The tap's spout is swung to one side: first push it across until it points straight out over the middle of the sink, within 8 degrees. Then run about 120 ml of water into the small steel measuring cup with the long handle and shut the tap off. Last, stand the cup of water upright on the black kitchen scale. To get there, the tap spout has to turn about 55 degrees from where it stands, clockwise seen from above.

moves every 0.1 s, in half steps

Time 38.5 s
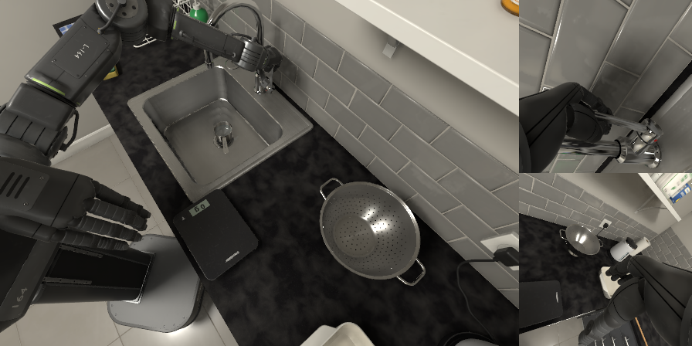C563 R452571274500600500599500486081t513490603i518589604m503589605r489590602l476588586e408524203 L509645425490591539421517441000t512458600i519455605m503463604r489462602l477460592e427576385

Lt500502500i501499499m500498499r500498500l500498500
Lt500502501i500498500m500497500r500497500l500497500
Lt500504501i500497500m499495500r500495500l499496500
Lt500518504i501490501m498487502r499486500l500485500
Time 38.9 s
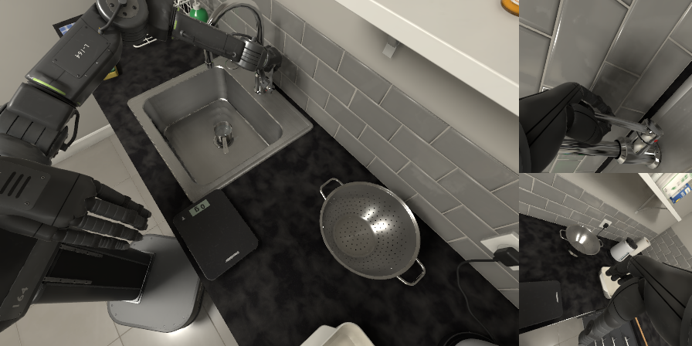C563 R452571274500600500599500486081t513490603i518589604m503589605r489590602l476588586e408524203 L509645425490592539421517441000t512458599i520453605m503461602r489458602l477456592e427576385

L503500495t501531505i500487501m499478503r500479500l500480500
Lt502542504i499481501m500475503r498477501l500478500
L497498496t503534500r501485500
Lt500509500i498492500m502490500r501491500l500492500
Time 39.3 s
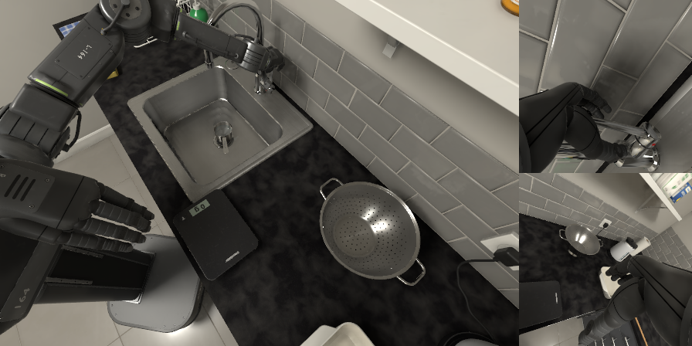C563 R453571274499600500599501486081t513490603i518589604m503589605r489590602l476588586e408524203 L510646424490591539421516441047t513496604i519435606m502437606r488436603l477434592e427576385

Lt501494500l500496500
Lt500489501
R499500497
L500496496t499497500
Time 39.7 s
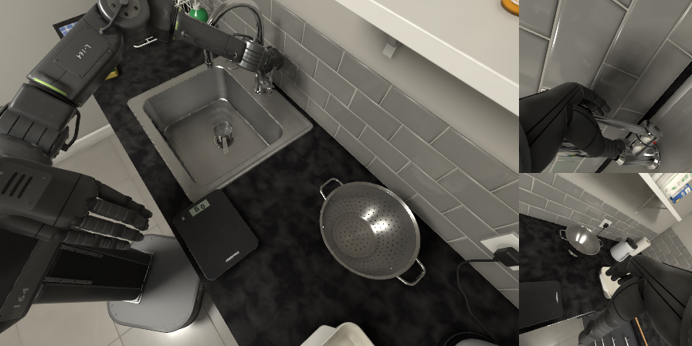C563 R452571274500600500599500486081t513490603i518589604m503589605r489590602l476588586e408524203 L510645424490591539421516441045t514490605i518433606m503432606r490432602l477430592e427576385

L502494492501500498500
L501484487502500497500
L499472481
L497460477503500495500
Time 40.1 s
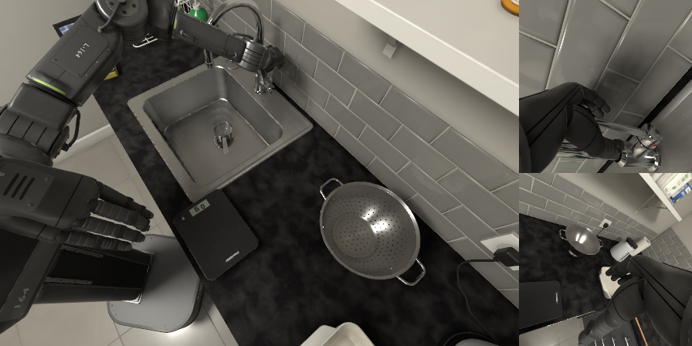C563 R452571274500600500599500486081t513490603i518589604m503589605r489590602l476588586e408524203 L510643422491591540421518441044t513489604i518433606m503432606r490432602l477430592e426575385

L497454473505500496500
R497498498 L491452467
L484452463
L475458463501500498500
